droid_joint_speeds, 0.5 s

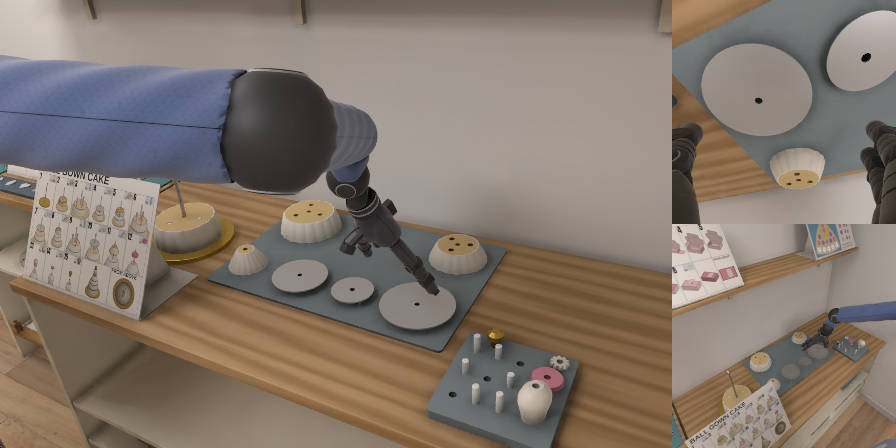R joints 76 73 -99 98 -49 -24 44, 766 -630 105, 40 -14 -91, 41 91 4, 152, tips 0 -95 175, 15 93 176, -15 94 176. Torso joints 907. Base. Camera -150 -1113 788, 72 49 -49, 52 -85 -10

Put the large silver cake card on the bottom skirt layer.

[-0.13, -0.01, -0.01, -0.18, 0.18, 0.06, -0.08, 0.00, 0.000, 0.000, 0.000, 0.000, 0.000, 0.000, 0.000, 0.000, 0.000, 0.000, 0.000, 0.000, 0.000]
